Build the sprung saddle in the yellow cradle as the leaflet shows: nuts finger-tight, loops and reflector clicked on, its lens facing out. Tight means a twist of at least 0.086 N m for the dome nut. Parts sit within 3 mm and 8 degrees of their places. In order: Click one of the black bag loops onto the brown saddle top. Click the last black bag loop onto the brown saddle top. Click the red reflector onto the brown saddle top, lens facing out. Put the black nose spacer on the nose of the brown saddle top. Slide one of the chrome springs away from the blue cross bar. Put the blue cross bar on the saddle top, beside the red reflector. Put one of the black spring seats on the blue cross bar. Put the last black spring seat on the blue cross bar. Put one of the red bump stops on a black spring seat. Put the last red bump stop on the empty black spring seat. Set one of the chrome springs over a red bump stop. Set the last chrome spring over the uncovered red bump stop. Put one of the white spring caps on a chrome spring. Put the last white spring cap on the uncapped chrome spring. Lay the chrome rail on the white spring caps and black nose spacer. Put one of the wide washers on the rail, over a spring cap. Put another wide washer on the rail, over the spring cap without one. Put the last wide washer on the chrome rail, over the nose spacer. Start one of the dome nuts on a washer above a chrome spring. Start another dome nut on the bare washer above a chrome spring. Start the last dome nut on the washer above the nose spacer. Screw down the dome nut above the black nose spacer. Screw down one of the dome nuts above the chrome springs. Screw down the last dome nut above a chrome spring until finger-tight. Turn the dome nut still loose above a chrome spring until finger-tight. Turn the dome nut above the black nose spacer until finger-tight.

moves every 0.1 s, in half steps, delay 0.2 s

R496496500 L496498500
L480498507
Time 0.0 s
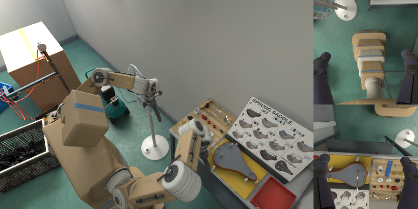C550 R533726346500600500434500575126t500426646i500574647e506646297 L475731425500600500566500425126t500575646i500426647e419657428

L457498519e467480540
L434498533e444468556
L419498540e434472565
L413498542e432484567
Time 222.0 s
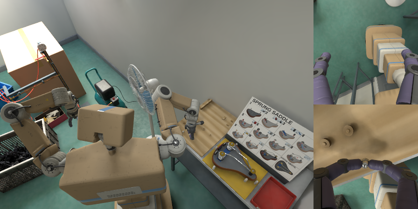C550 R538791419501600500523500403009t500486629i500512630e493693425 L368737413500600500599500513126t500575646i500426647e327663379

R601450449500424500500
R601450449498422500500
R605446447498420500500e602458471
R603446447500422500500e599450459
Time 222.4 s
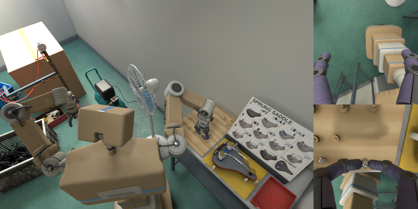C550 R556780410500600501565501424009t500486629i500512630e512686425 L368736413500600500599500513126t500575646i500426647e327663379

R603448449500422500500e593464455
R597452451500426498500e579468452
R587454456500432498500e569472451
R575462461500442498500e559486458
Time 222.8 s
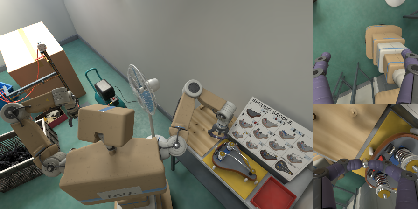C550 R578770400499600500596501471009t500486629i500512630e534678417 L369736413500600500599500513126t500575646i500426647e327663379

R556490470500456498500e548506471
R537516479500470498500
R519524489500484498500
R506520496
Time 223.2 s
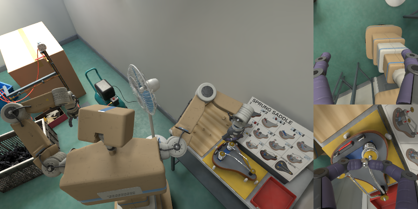C550 R595764391499600500599501514009t500486629i500512630e547675408 L369736413500600500599500513126t500575646i500426647e327663379

R498512496
R498502496502500500500
R498498498
hold
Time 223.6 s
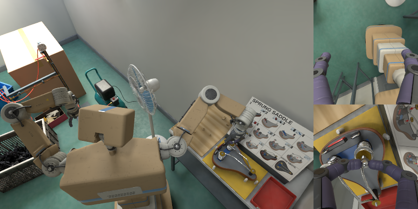C550 R598768390500600499598500521009t500486629i500512630e550678407 L369736413500600500599500513126t500575646i500426647e327663379

hold
hold
R496496498
R496494498
hold
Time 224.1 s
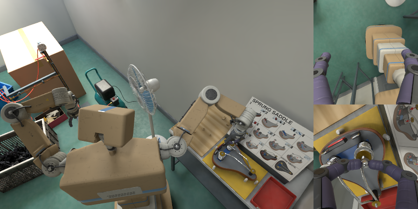C550 R598769390500600500598500521009t500486629i500512630e551678407 L369736413500600500599500513126t500575646i500426647e327663379

hold
hold
R496498496
hold
R496500496
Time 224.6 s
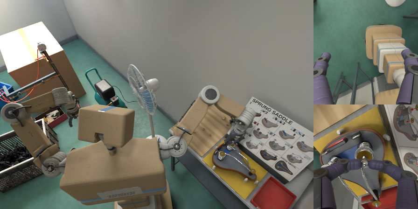C550 R597768390500600500598500521009t500486629i500512630e550678407 L369736413500600500599500513126t500575646i500426647e327663379

R498504496
R498506498
R500506498
R498504498
